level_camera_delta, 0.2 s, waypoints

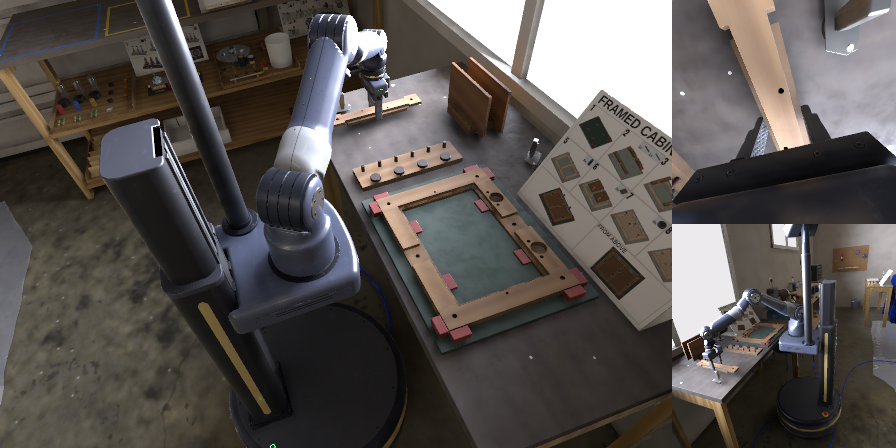R 42 815 1217, 0 100 0, -30 0 95, 50. Base. Camera 846, -8 74 67, 99 10 0

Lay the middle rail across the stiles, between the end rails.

R501458495500500500490 B500500500
